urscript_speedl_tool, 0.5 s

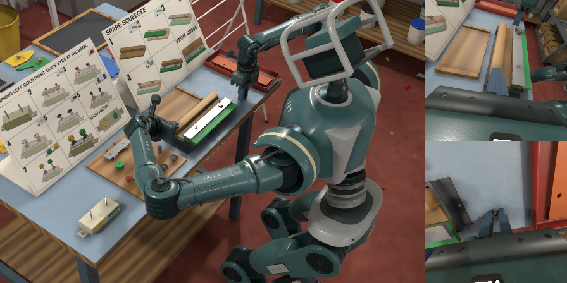R 171 1214 1501, 0 100 0, 57 0 82, 14. L -61 1164 1279, 47 54 70, 83 1 -56, 0. Base. Camera 1227, 4 69 72, 100 -5 0

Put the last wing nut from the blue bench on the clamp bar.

speedl(in_tool([0.000, -0.004, -0.046, 0.00, 0.00, 0.00]), a=5) # right
rq_move(255) # right
speedl(in_tool([0.000, 0.000, 0.000, 0.00, 0.00, 0.00]), a=5) # left
rq_move(255) # left
set_base([0.000, 0.000, 0.000])
